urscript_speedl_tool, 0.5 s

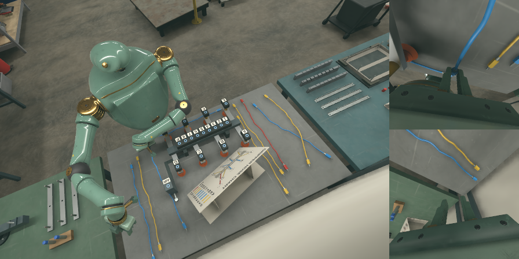R -414 877 11, -13 92 -37, 95 0 -32, 31. L -423 1026 478, -16 94 31, -88 0 -47, 15. Base. Camera 1087, -11 87 48, 99 13 0

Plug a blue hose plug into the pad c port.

speedl(in_tool([0.016, 0.061, 0.029, -0.28, -0.17, -0.62]), a=5) # right
rq_move(184) # right
speedl(in_tool([0.000, 0.000, 0.000, 0.00, 0.00, 0.00]), a=5) # left
rq_move(255) # left
set_base([0.000, 0.000, 0.000])
